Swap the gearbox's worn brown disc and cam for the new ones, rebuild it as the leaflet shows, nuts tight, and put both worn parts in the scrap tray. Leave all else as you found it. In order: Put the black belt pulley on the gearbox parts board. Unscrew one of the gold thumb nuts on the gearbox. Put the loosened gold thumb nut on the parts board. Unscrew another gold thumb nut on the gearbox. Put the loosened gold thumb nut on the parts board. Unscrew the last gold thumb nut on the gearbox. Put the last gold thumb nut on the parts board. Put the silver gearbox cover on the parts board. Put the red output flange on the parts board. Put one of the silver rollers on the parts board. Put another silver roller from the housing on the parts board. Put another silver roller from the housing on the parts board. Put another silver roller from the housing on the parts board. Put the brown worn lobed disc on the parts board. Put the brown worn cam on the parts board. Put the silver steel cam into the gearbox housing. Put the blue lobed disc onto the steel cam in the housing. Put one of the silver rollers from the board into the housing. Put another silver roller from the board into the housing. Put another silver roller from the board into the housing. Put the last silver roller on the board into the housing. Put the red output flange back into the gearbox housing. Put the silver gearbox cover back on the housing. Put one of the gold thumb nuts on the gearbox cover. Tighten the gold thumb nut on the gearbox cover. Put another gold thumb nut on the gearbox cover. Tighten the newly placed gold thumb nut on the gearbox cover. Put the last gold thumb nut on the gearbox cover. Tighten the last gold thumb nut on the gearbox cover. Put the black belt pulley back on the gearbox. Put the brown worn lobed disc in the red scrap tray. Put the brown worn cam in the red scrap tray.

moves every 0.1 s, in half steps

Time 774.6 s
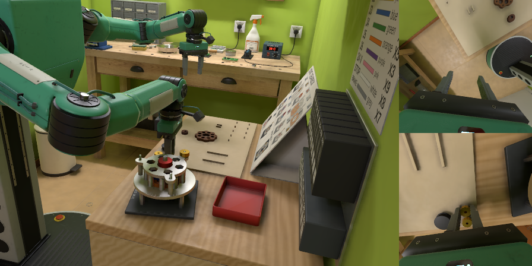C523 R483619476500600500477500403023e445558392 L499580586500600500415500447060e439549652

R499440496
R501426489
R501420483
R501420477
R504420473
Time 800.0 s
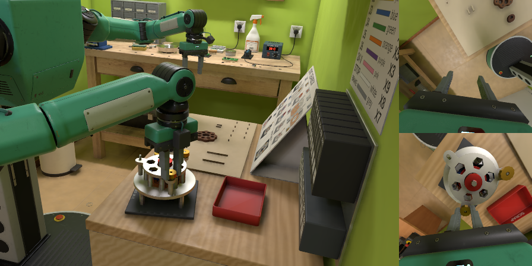C523 R488597411501600499581500559024e412557359 L499580585500600500415500447060e439550652

R498498501502582499500
R497498499500582500500
R497498499500580500500
R498498501502580499500
R498498501502582499500
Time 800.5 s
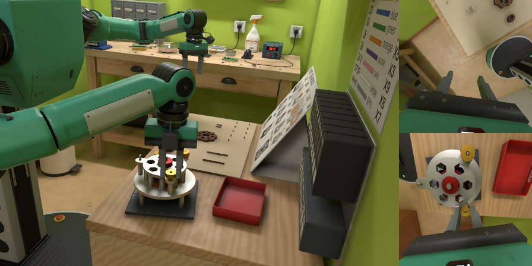C523 R488597411500600499599500488024e412559360 L499580586500600500415500447060e439550652

R498498501500564500500
R498498501500532500500
hold
hold
R498498501500500500515
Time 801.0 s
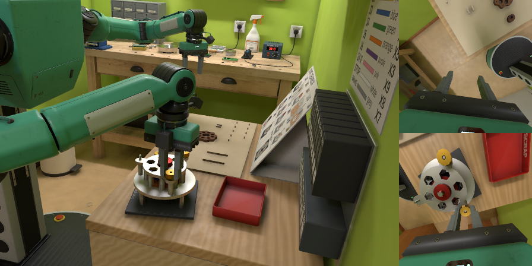C523 R488597411500600499592500460024e412560360 L499580585500600500415500447060e439550652

R498498501500500500513
hold
hold
hold
hold
hold
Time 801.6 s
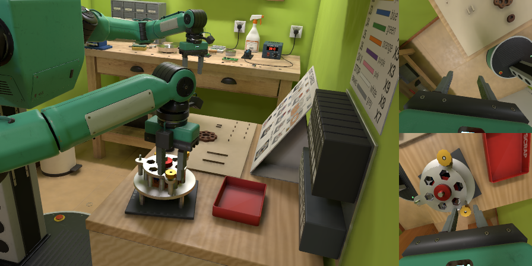C523 R488597411500600499592500460037e412560361 L499580586500600500415500447060e439550652

hold
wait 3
R497498499500486500500
R497498499500462500500
R497498499500444500500
R497498499500438500500
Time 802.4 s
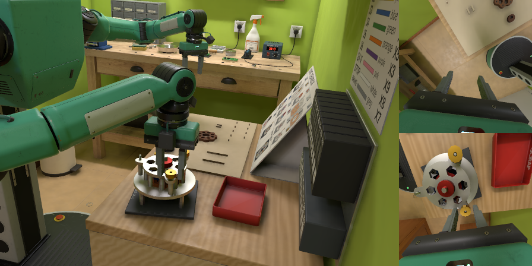C523 R488597411500600499598500482037e412559360 L499580586500600500415500447060e439550652

R498500501500436500500
R498500501499436498500
R498498501499436498500
R498498501500436500500
R498498501500438500500
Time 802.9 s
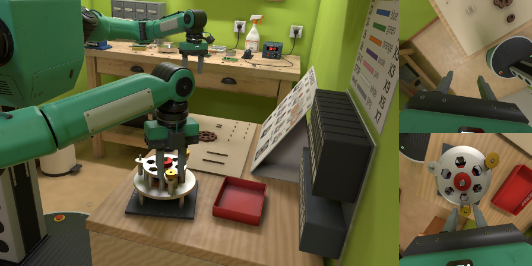C523 R488597411501600499592500540037e412558360 L499580586500600500415500447060e439550652

R499498498500438500500
R497498499500436500500
R497498499500436500500
R497498499500438500500
R497498499500438500500
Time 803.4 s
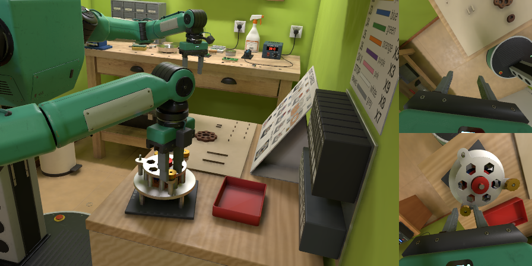C523 R488596411501600499555500584037e412556359 L499580586500600500415500447060e439550652

R498500501500438500500
R498498501500436500500
R497498499502436499500
R497498499502438499500
R497498499499438498500
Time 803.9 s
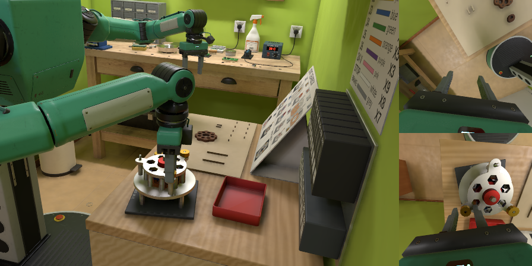C523 R488597411501600501500499600037e411555359 L499580586500600500415500447060e439550652

R500498500499436498500
R498498501500436500500
R498500501500438500500
R497500499500438500500
R497498499500436500500
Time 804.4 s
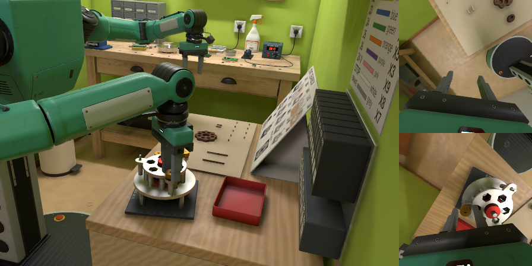C523 R488597411501600501445500584037e411554358 L499580586500600500415500447060e439550652

R498498501500436500500
R498498501500438500500
R498498501500438500500
R497498499499450498500
hold
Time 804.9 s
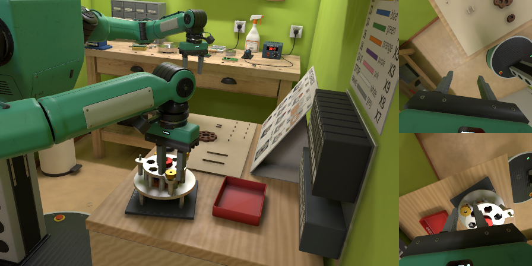C523 R488597412500600501411500546037e411553358 L499580586500600500415500447060e439550652

R497498499500494500500
hold
hold
hold
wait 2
R498498501500500500496
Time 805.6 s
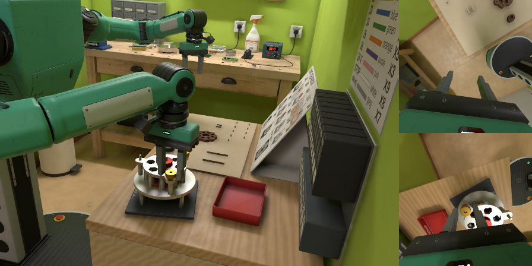C523 R488597411501600501408500540037e411553358 L499580586500600500415500447060e439550652

hold
R497498499500500500496
R497500499
R497500499500500500496
hold
